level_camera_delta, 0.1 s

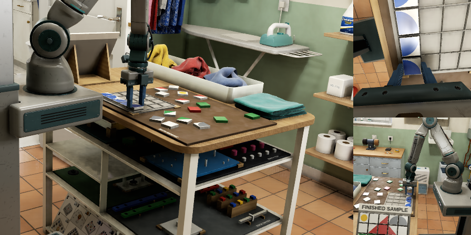R -106 484 1677, 0 100 0, 75 0 66, 41. Base. Camera 523, 3 30 95, 100 -8 0

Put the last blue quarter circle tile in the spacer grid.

R500507500499500500495 B500500500
